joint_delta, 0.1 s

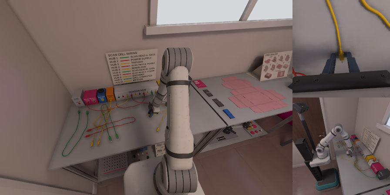R joints 12 39 118 39 33 -136, 510 -15 15, 1 35 -94, -100 1 0, 28. Torso joints 572. Base. Camera 4 132 727, 70 -16 -70, -22 -97 0

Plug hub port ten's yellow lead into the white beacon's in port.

R500498501500500500472
